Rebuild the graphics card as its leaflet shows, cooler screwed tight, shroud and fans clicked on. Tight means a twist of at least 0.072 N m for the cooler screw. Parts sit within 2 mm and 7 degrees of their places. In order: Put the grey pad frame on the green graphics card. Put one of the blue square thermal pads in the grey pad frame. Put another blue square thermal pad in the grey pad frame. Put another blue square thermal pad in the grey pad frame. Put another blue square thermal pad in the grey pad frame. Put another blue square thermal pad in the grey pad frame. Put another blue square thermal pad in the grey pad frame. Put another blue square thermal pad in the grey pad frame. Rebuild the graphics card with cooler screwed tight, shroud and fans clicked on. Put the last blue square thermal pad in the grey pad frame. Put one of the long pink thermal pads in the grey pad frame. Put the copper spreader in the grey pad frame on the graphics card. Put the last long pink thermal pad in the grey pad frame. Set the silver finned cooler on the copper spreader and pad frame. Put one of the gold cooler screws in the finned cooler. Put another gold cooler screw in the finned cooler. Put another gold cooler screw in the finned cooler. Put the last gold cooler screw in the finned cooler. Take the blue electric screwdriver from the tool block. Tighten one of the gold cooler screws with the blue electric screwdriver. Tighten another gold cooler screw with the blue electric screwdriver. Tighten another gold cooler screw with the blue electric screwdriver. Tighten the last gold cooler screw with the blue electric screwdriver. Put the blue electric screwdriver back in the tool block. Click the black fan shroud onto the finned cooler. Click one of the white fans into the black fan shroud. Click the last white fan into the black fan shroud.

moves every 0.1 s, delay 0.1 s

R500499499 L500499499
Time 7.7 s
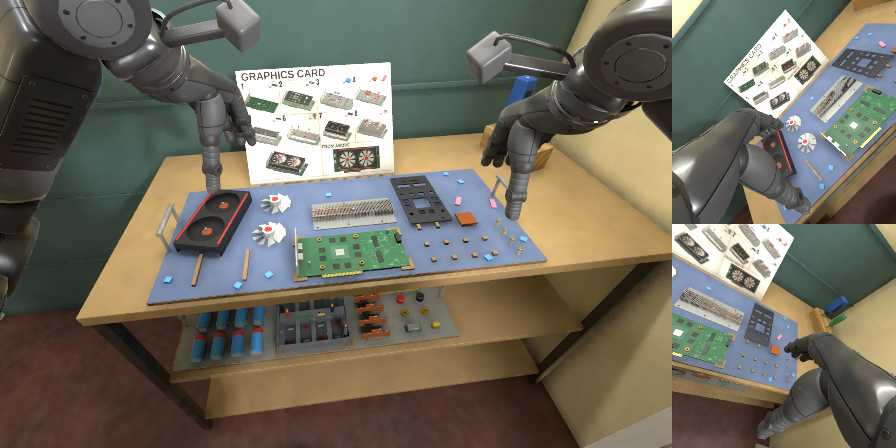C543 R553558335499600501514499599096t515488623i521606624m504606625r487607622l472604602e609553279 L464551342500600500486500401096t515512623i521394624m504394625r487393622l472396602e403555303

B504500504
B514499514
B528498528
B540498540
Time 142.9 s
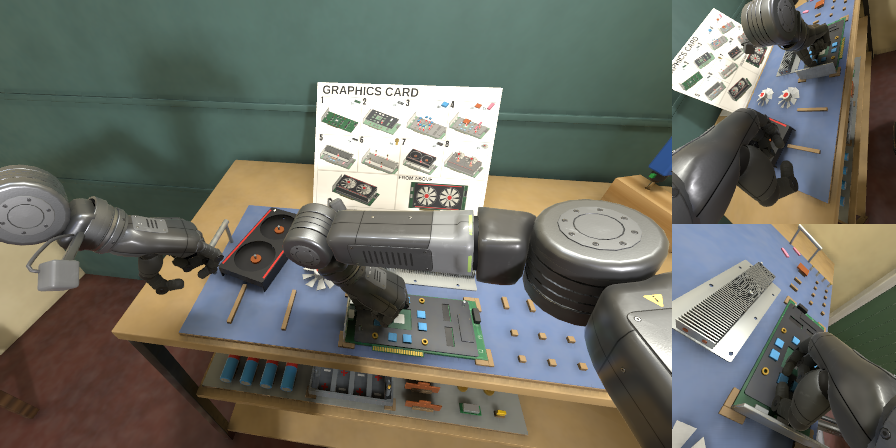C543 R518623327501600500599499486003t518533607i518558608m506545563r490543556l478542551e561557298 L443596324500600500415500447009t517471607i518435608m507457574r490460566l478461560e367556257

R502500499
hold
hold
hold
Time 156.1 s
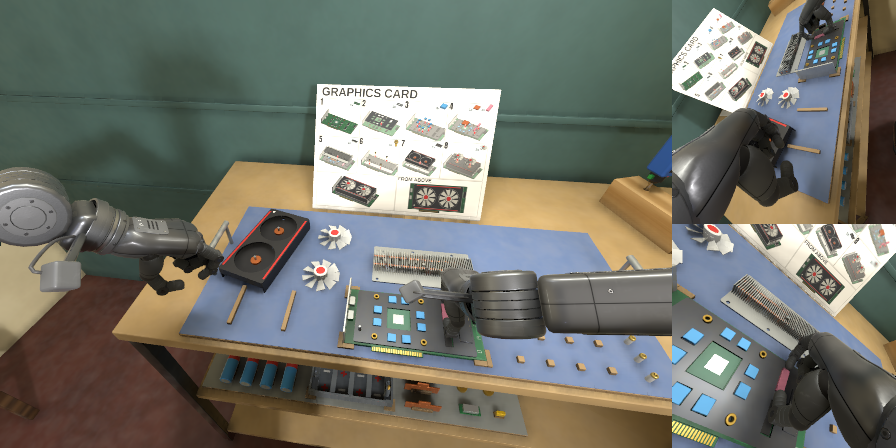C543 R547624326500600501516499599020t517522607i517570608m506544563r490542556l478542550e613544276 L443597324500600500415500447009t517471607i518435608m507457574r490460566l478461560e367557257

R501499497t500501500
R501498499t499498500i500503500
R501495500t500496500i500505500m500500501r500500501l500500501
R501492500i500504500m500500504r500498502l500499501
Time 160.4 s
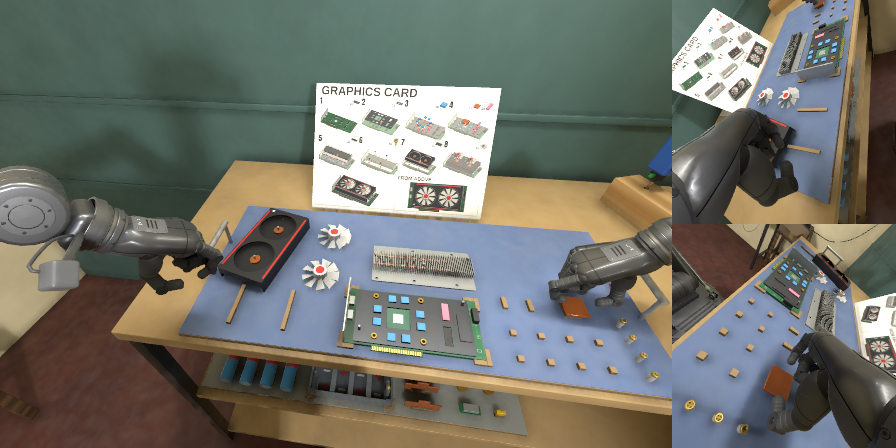C543 R605619326498600494401499515030t516516607i516578608m506544574r491541566l479539559e628554255 L443597324500600500415500447009t517471607i518435608m507457574r490460566l478461560e367556257

R498508500
R498509500
R499506500500501500500
R500503499
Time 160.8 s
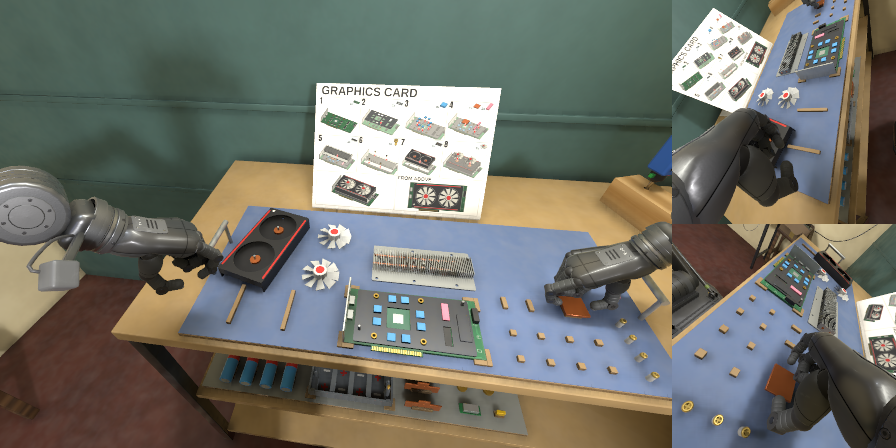C543 R604623326498600493401499516030t516516607i516578608m506544574r491541566l479539559e627556256 L443597324500600500415500447009t517471607i518435608m507457574r490460566l478461560e367556257

R500502499
Re499497502
hold
hold
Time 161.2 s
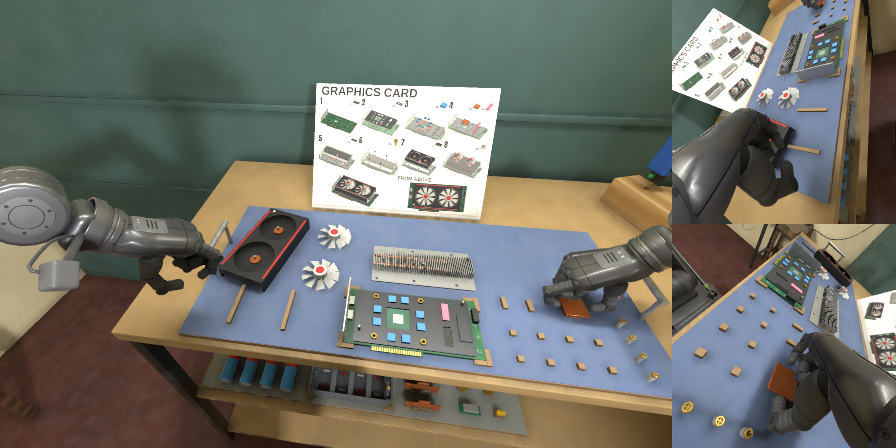C543 R604624326498600493401499516030t516516607i516578608m506544574r491541566l479539559e627555257 L443597324500600500415500447009t517471607i518435608m507457574r490460566l478461560e367556257

Rt500502500i500497500
Rt501508499i501492500
Rt501504500i500499500
Rt500505499i500496499m500500499r500500499l500500499
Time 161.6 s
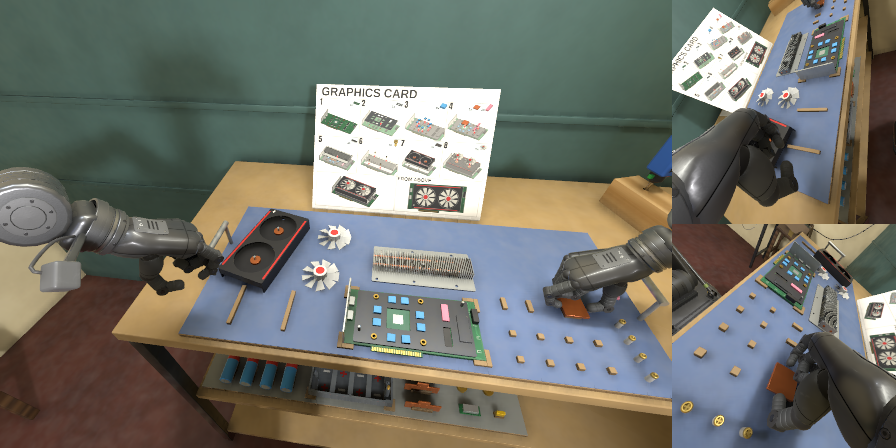C543 R604624326498600493401499516023t517521607i517574608m506544574r491541566l479539559e627555257 L443597324500600500415500447009t517471607i518435608m507457574r490460566l478461560e367556257

Rt499497500i500496500m500500501r500500501l500500501
Rt500497500
Rt500499500i500499500m500500501l500500501
Rt500503499i500499499m500500498r500500498l501500498
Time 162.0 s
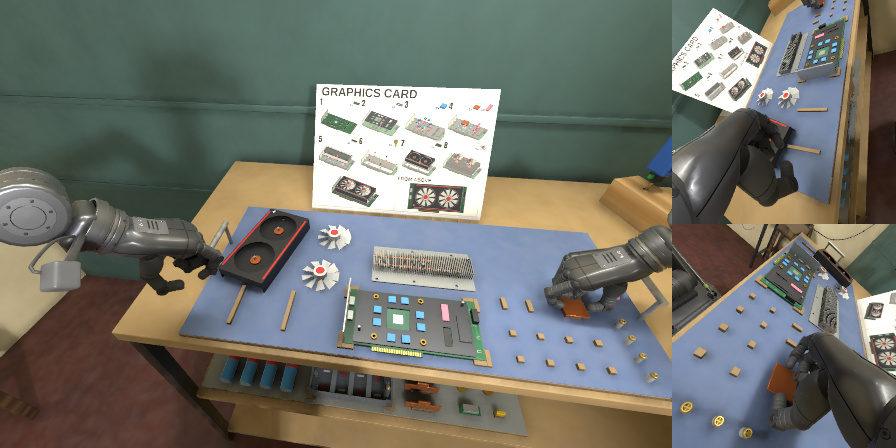C543 R604624326498600493401499516023t516519606i517570608m506544575r491541566l478539560e627555257 L443597324500600500415500447009t517471607i518435608m507457574r490460566l478461560e367556257

Rt500504499m500500497r500500497
Rt501505499i501496499m500500497l501500497
Ri501494499m500500497r499500497
Rt500505499i501493498m500500497l500500498
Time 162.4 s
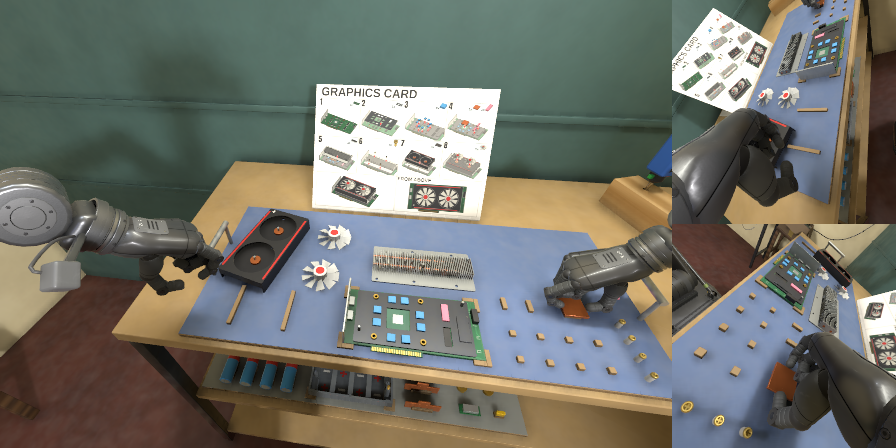C543 R604624326498600493401499516022t517521607i517571608m506544571r490541563l479539557e627555257 L443597324500600500415500447009t517471607i518435608m507457574r490460566l478461560e367556257

Rt500506499m500500497r500500497l500501498
R500497499t500507498i501492497m500500497r500501498
R500495499
R500492499t500509497i501491497m500500498r500501498l500501498
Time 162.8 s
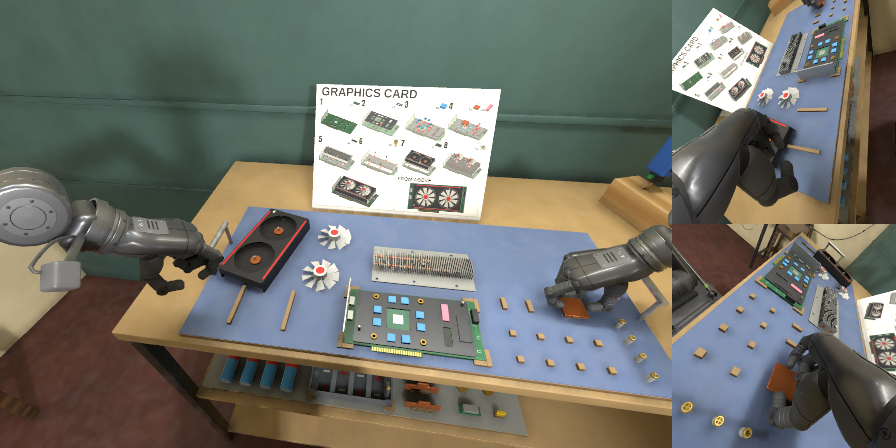C543 R604623326498600493401499516022t517521607i517571608m506544567r490541560l479540555e627555256 L443597324500600500415500447009t517471607i518435608m507457574r490460566l478461560e367556257

R499490499
R499492499t501510497i502489496m500501498r500501498l500501498
hold
Rt501511496i502488495m500501498r500501498l500500499
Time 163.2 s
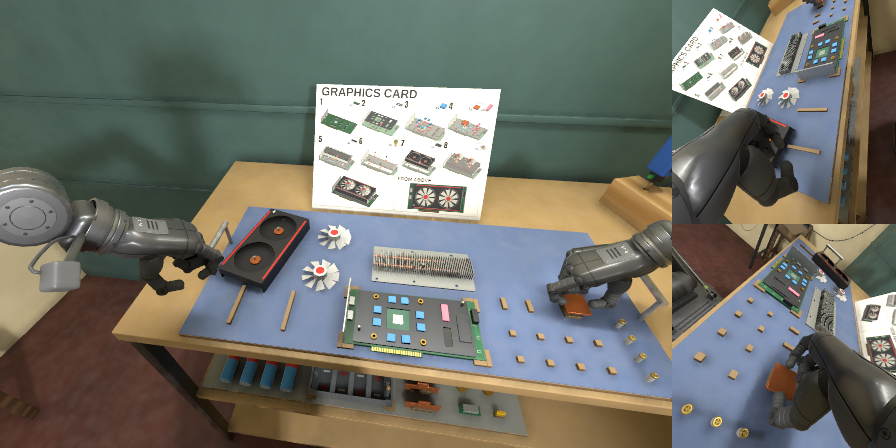C543 R604621326498600494401499516022t517521607i517571608m506545565r490542558l478541553e628554256 L443597324500600500415500447009t517471607i518435608m507457574r490460566l478461560e367556257

hold
hold
R498492499t500512496m500500499r499501499l500501499
R494487499
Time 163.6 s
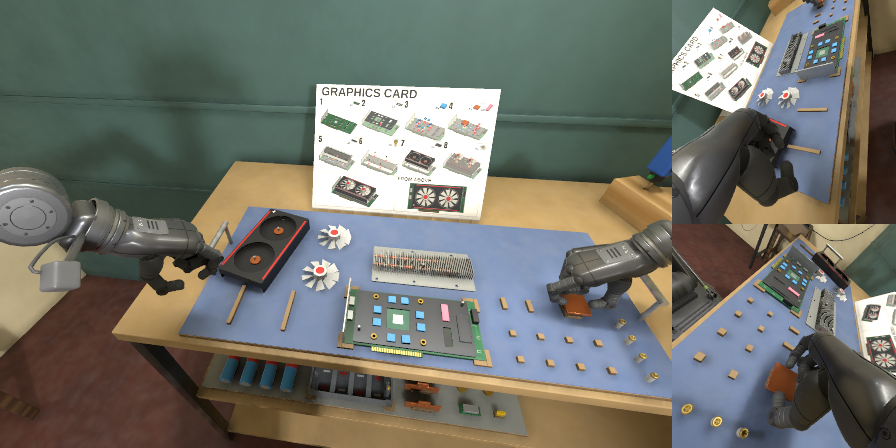C543 R604620326498600493401499516022t517521607i517571608m506545564r490543557l478541552e628554256 L443597324500600500415500447009t517471607i518435608m507457574r490460566l478461560e367556257

R482487498
R468491497
R452495496e499493503
R442497496
